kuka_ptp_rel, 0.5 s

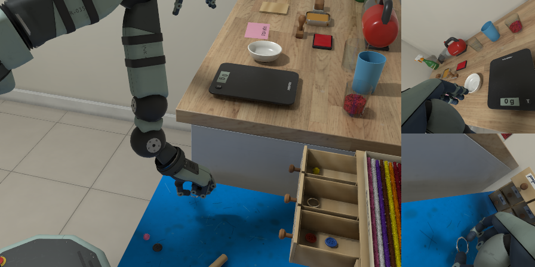R joints 107 -6 -22 121 -6 46 27, 415 -330 56, -1 0 -100, 90 -43 -1, 12, tips 14 22 91, 15 55 92, 6 38 54, -8 36 48. L joints 132 -10 64 70 66 -13 -8, 558 -69 385, 0 0 -100, -100 0 0, 81, tips 13 10 103, 18 -89 104, 3 -89 105, -11 -90 102. Torso joints 755. Camera 90 -908 746, 40 68 -61, 87 -50 1

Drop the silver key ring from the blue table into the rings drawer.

R: PTP_REL {A1 7.50, A2 4.08, A3 -8.93, A4 -3.68, A5 -10.00, A6 -10.35, A7 -8.22}
R: GRIP(0.0)
L: PTP_REL {A1 0.05, A2 0.02, A3 0.02, A4 0.00, A5 0.02, A6 -0.03, A7 -0.02}
